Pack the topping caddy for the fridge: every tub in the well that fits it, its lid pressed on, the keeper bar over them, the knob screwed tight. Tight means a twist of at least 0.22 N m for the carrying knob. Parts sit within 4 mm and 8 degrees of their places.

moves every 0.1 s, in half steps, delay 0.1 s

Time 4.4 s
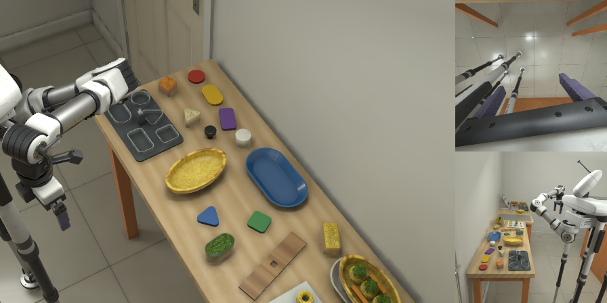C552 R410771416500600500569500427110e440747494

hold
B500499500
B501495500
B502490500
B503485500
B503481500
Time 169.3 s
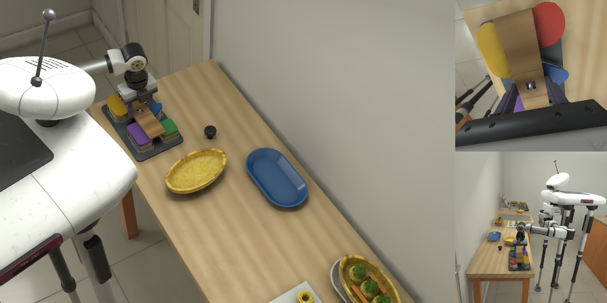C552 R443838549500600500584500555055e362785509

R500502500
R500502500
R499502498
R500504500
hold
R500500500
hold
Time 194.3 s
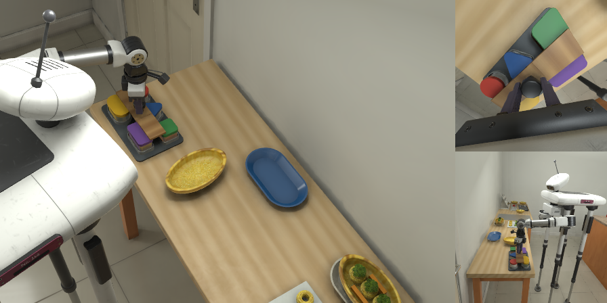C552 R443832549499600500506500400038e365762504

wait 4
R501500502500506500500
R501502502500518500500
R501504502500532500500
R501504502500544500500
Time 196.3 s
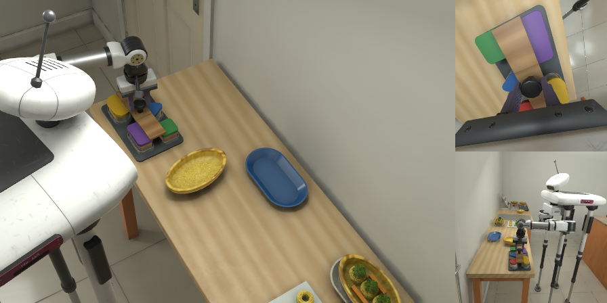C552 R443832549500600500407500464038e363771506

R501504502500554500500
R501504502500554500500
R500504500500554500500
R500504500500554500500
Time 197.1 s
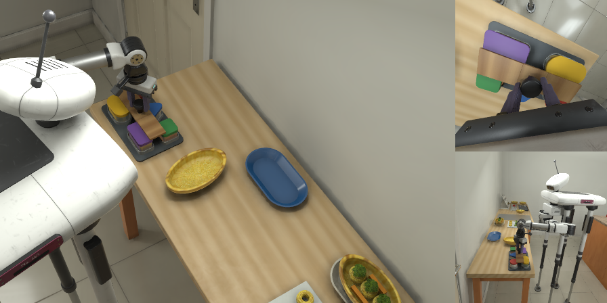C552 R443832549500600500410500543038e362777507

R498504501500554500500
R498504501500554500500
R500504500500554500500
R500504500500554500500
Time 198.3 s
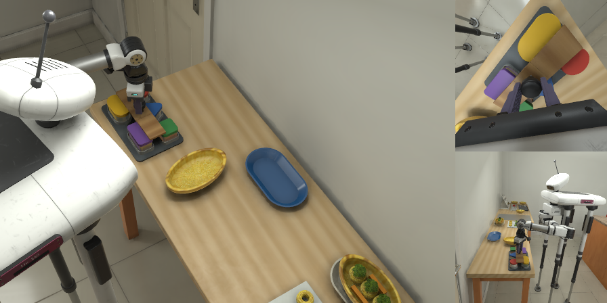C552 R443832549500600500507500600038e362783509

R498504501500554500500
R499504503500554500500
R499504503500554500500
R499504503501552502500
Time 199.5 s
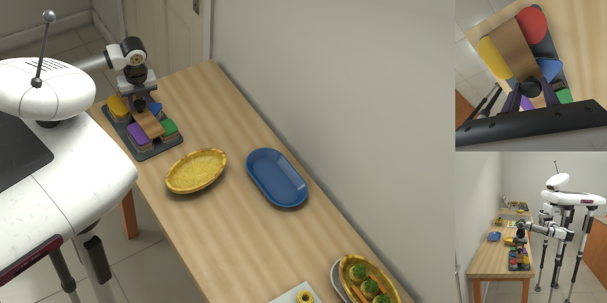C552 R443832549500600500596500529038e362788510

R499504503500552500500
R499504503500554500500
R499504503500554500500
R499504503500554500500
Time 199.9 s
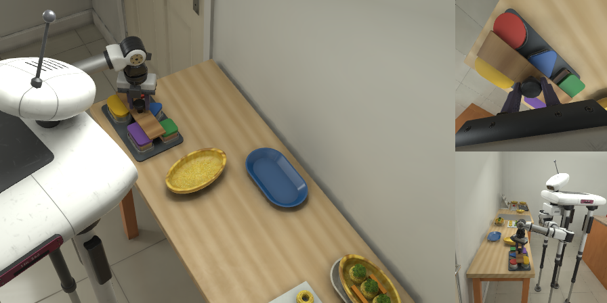C552 R443832549500600500600500490038e363790510

R499504503500554500500
R501504502500554500500
R501504502500554500500
R499504503500554500500
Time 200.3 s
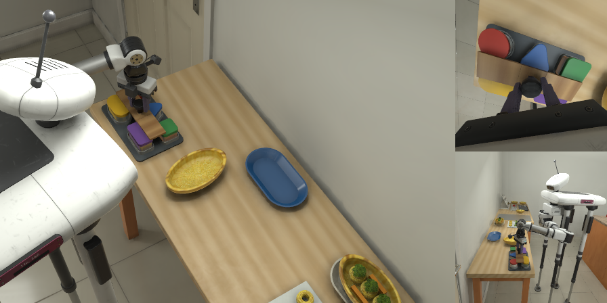C552 R443832549500600500588500452038e363791510

R499504503500548500500
R501504502500538500500
R501504502500524500500
R501504502500512500500
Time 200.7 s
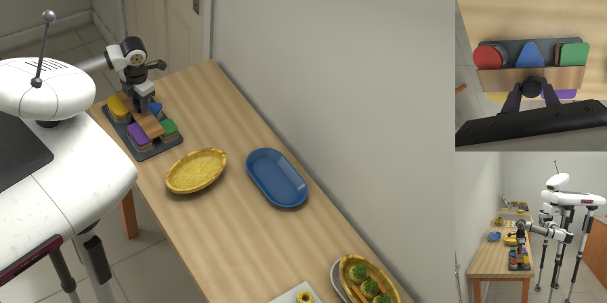C552 R443832549500600500568500427038e363792511

hold
hold
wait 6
R500502500e498490496
R500502500500500500514
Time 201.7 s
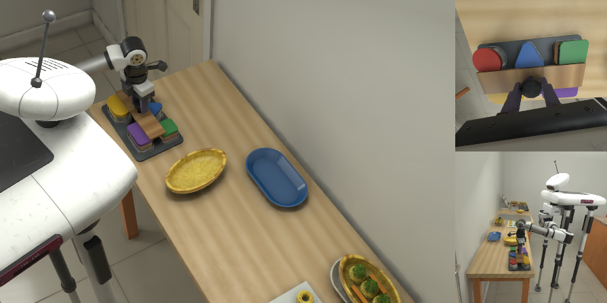C552 R443832549500600500566500425038e363792511

R498502501500500500512e496490497
hold
R500502500
R502502499500496500500
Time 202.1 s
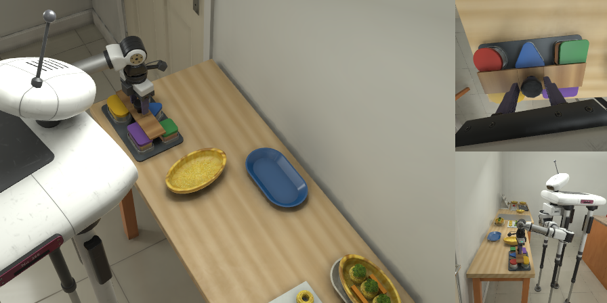C552 R442832549500600500566500425052e363790510

R501500502500478500500
R500500500500456500500
R500500500500432500500
R500500500500416500500
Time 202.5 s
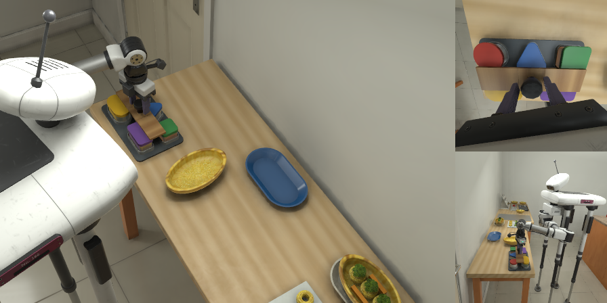C552 R442832549500600500578500437050e363790510

R500500500500406500500
R499498498500402500500
R499498498500400500500
R500500500500400500500
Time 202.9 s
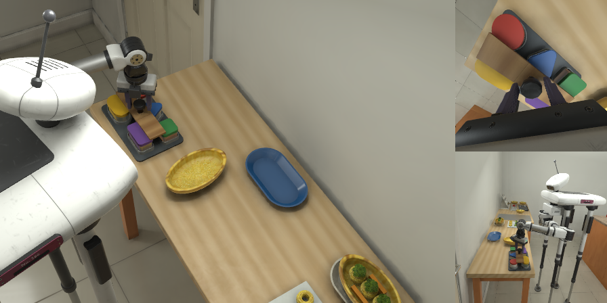C552 R443832549500600500600500501050e362786509

R500500500500400500500
R500500500500398500500
R500500500500400500500
R500500500500400500500
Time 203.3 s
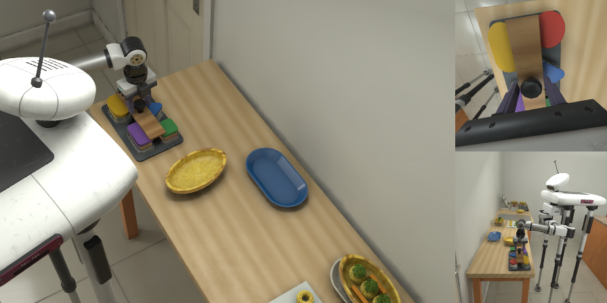C552 R443832549500600500572500570050e362782508

R500500500500400500500
R500500500500400500500
R500500500500400500500
R500500500500400500500
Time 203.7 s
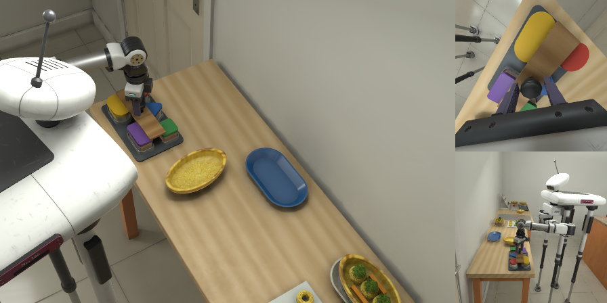C552 R443832549500600500504500600050e362777508

R500500500502400499500e503482496
R500500500500400500500
R500500500500400500500
R500500500500400500500
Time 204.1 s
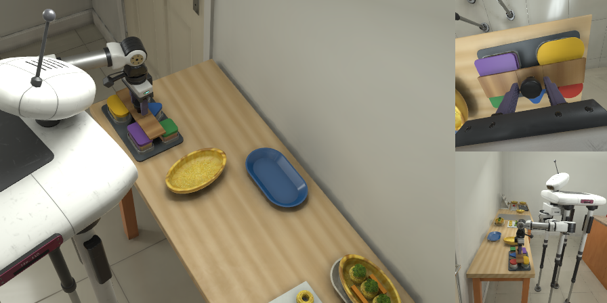C552 R443832549500600500434500575050e363772507

R500500500500400500500
R500500500500400500500
R500500500500400500500
R500500500500400500500e504480496
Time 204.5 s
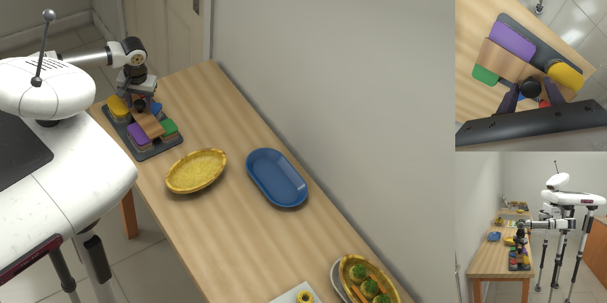C552 R443832549500600500400500509050e364766505

R500498500500400500500e498506501
R500498500500398500500
R500500500500398500500e500504500
R499500498501400502500e497512504
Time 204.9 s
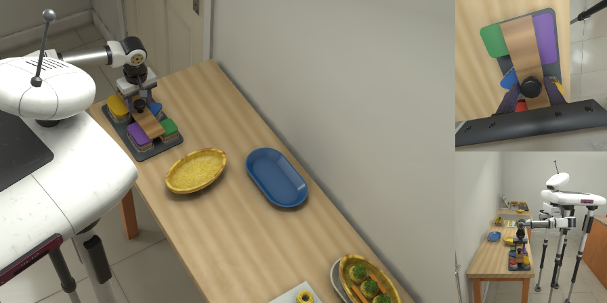C552 R443832549500600500422500437050e364764505

R500500500500404500500
R500500500500410500500
R500500500500426500500
R501498502500446500500
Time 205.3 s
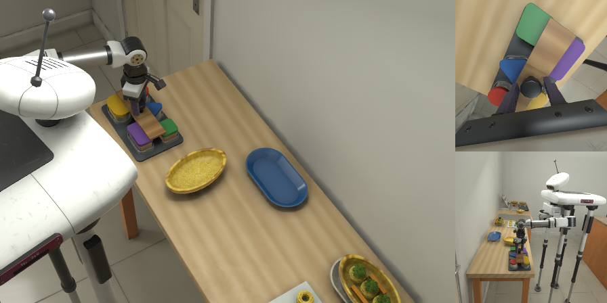C552 R442832549500600500483500401050e364763504

R499500503500470500500
R500500500500490500500
hold
R500500500500500500460
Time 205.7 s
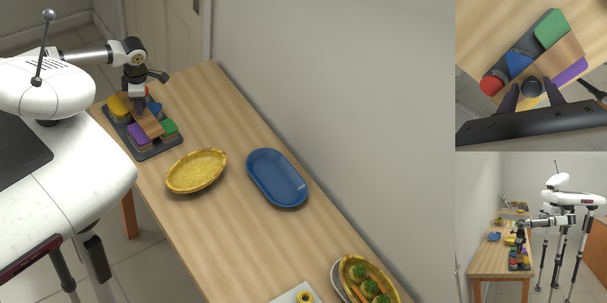C552 R443832549500600500510500400050e365760504

R500500500500500500460
R500500500500500500460
hold
hold
R501500502500500500460
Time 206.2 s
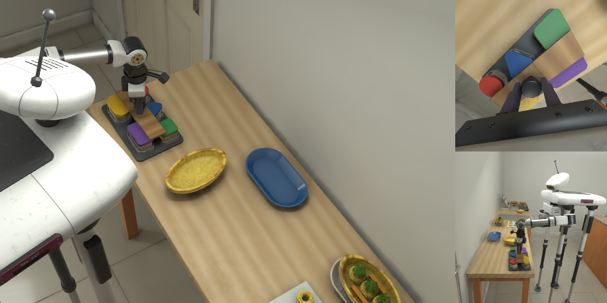C552 R443832549500600500510500400039e365760504

hold
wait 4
R500502500500508500500
R501502502500520500500
R501504502500534500500
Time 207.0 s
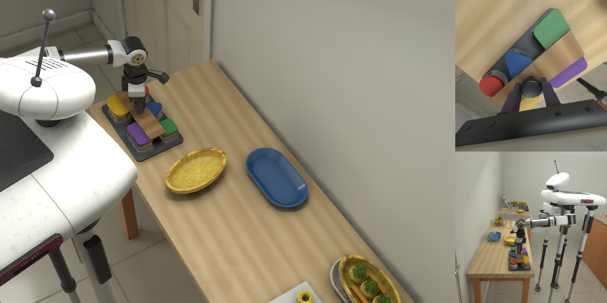C552 R443832549500600500507500400038e365760504

R501504502500548500500
R500504500500556500500
R500504500500558500500
R500504500500558500500
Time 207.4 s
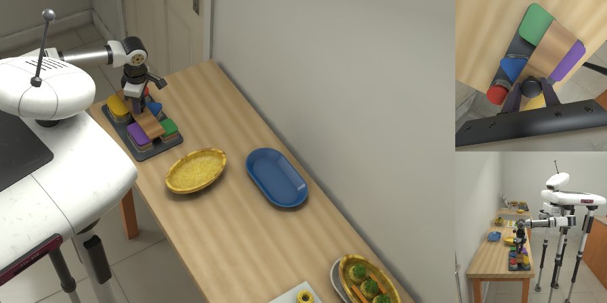C552 R443832549500600500475500403038e365763505

R500504500500558500500
R500504500500558500500
R500504500500558500500
R500504500500558500500
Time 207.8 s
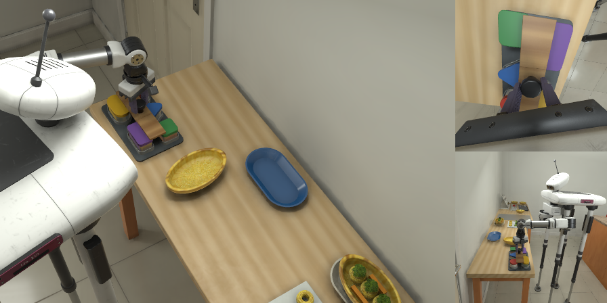C552 R443832549500600500437500422038e364766505

R500504500500558500500
R500504500500558500500
R500504500500558500500
R500504500500558500500
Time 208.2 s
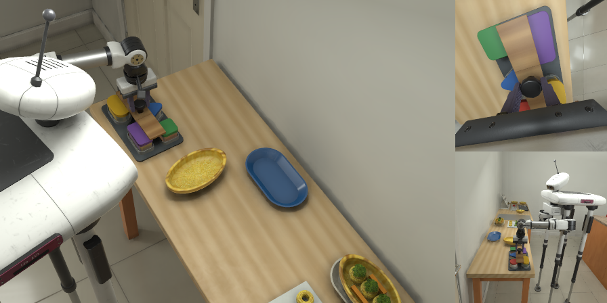C552 R443832549500600500410500456038e363769506

R500504500500558500500
R500504500500558500500
R500504500500558500500
R500504500498558501500
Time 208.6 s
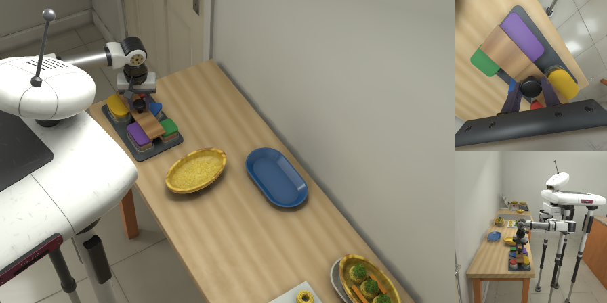C552 R443832549500600500400500498038e363772506

R500504500498558501500
R500504500500558500500
R498504501500558500500
R498504501500558500500
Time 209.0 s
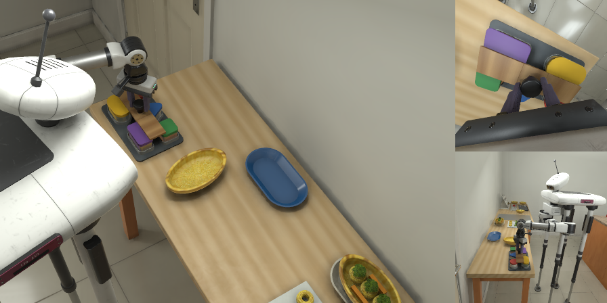C552 R443832549500600500408500540038e362775507

R498504501500558500500
R500504500500558500500
R498504501500558500500
R498504501500558500500
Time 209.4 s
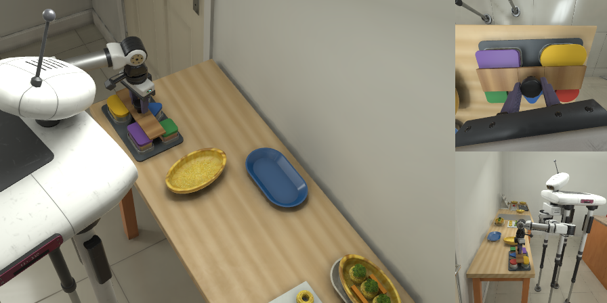C552 R443832549500600500433500575038e362777508

R498504501500558500500
R498502501500558500500
R498504501500558500500
R498504501500558500500
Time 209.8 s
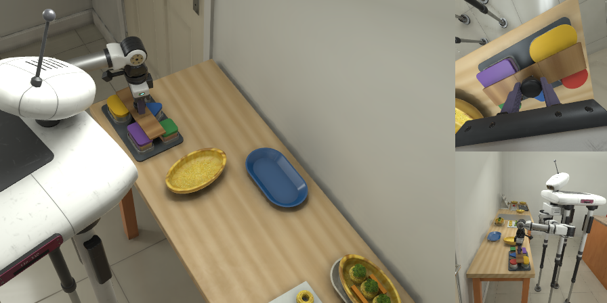C552 R443832549500600500471500596038e362780508

R498504501500558500500
R498504501500558500500
R498504501500558500500
R498504501500558500500
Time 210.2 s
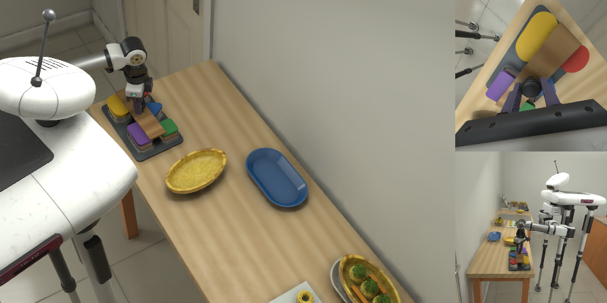C552 R443832549500600500514500599038e362782509

R498504501500558500500
R498504501501558502500
R498504501501558502500
R498504501500556500500
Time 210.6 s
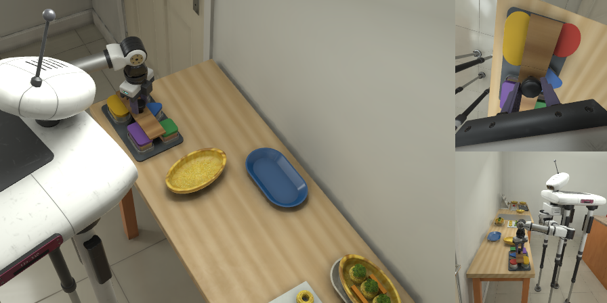C552 R443832549500600500554500584038e362784509

R498504501500556500500
R499504503500558500500
R499504503500558500500
R499504503500558500500
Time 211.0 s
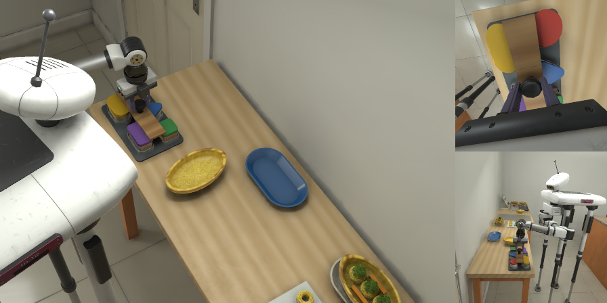C552 R443832549500600500584500554038e362786509

R499504503500558500500
R499504503500558500500
R499504503500558500500
R499504503500558500500
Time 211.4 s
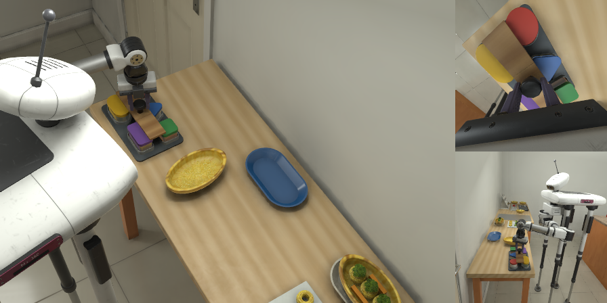C552 R443832549500600500599500514038e362788510

R499504503500558500500
R499504503500558500500
R499504503500558500500
R499504503500558500500
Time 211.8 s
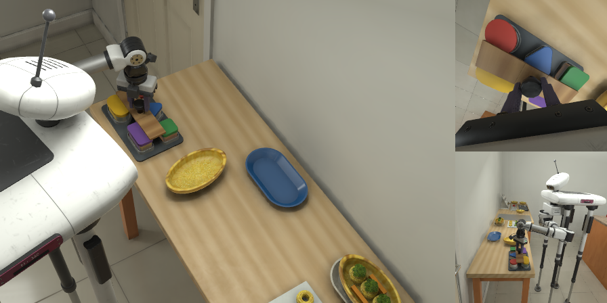C552 R443832549500600500596500471038e363789510

R499504503500558500500
R499504503500550500500
R501504502500538500500
R501504502500524500500
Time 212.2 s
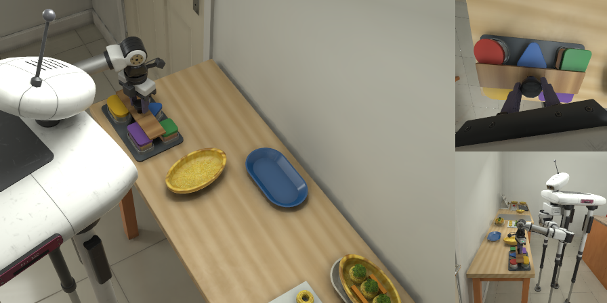C552 R443832549500600500576500435038e363791510

hold
hold
R500500500e499490498
R501500502e497480495
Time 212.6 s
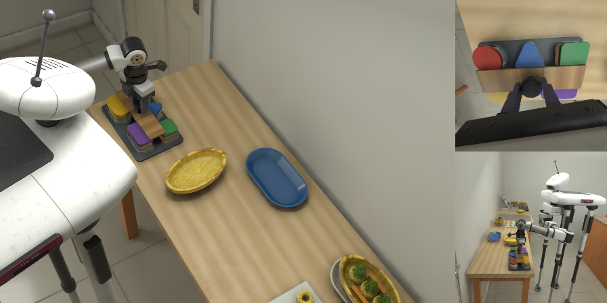C552 R443832549500600500569500427038e363791510

Re497476495
R501498502e498478496
hold
hold
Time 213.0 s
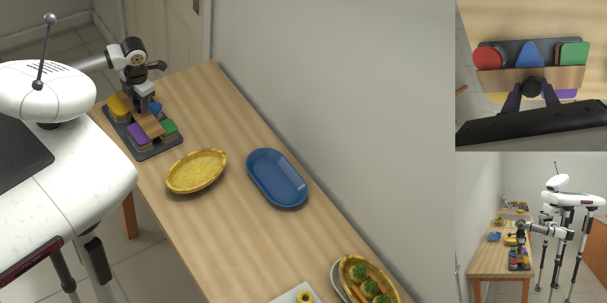C552 R443832549499600500569500427038e362786509

hold
hold
hold
hold
hold
hold
R501496502
hold
R499494503
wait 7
R499496503502500499506
R499496503502500499514
R499498503502500499512
hold
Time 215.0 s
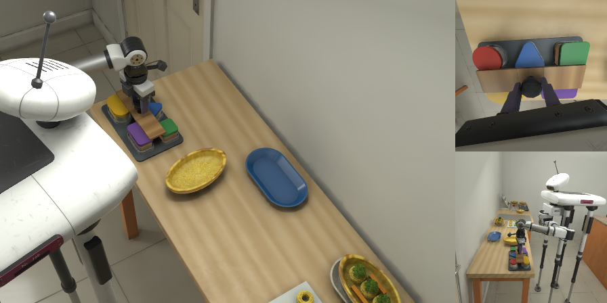C552 R443832549500600500569500427038e362786509

R500498500
R500500500500496500500
R500500500500478500500
R500500500500456500500
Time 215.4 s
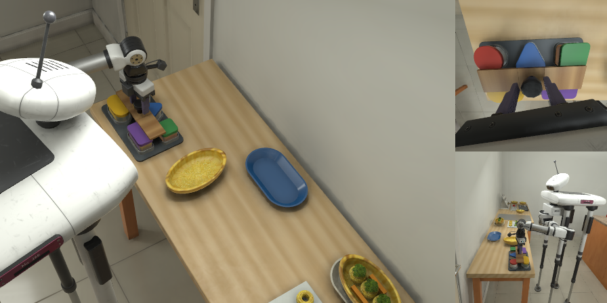C552 R442832549500600500571500430050e362786509

R499500498500434500500
R499500498500416500500
R500500500500406500500
R500500500499402498500
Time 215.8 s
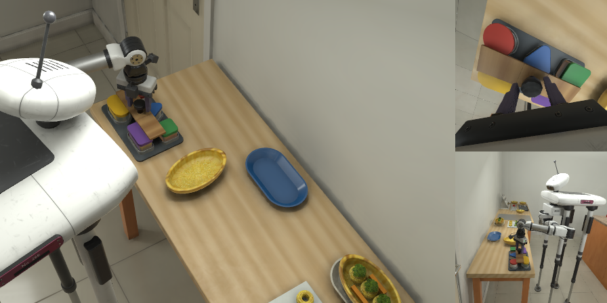C552 R442832549500600500597500476050e362783509

R500500500500400500500
R500500500500398500500
R502500499500400500500
R502500499500400500500
